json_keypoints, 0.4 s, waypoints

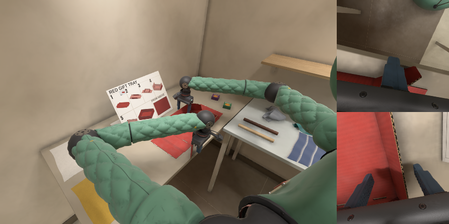R 887 -164 50, 0 0 -100, 91 42 0, 74. L 541 -67 34, 0 0 -100, -41 91 0, 0. Base. Camera 79 349 701, 73 -36 -58, -42 -91 3
{"right": {"points": [886.7, -164.1, 169.7, 843.8, -183.7, 49.8, 929.2, -144.2, 49.6]}, "left": {"points": [540.7, -66.6, 154.4, 536.5, -57.5, 34.4, 544.7, -75.7, 34.4]}, "base": [0.0, 0.0, 0.000]}

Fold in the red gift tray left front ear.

{"right": {"points": [888.6, -162.7, 169.8, 861.2, -175.2, 49.8, 915.6, -150.1, 49.7]}, "left": {"points": [540.1, -65.9, 154.0, 535.8, -56.5, 34.0, 544.2, -75.2, 34.0]}, "base": [0.1, 0.0, 0.000]}
